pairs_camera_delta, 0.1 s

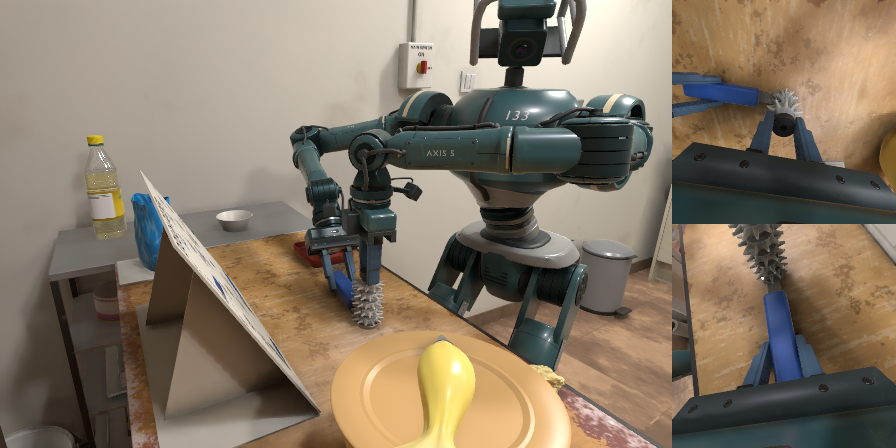R 14 122 886, 21 92 -33, -95 11 -31, 34. L 57 83 740, 0 95 32, 26 31 -91, 28. Base. Camera 414, 0 -95 -32

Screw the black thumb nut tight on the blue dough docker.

R: position x=+0 y=+0 z=+0 rotation rx=+0.0 ry=-0.4 rz=-0.1 grip=-34 | L: position x=+0 y=+0 z=+1 rotation rx=+0.0 ry=+14.0 rz=+4.7 grip=-28
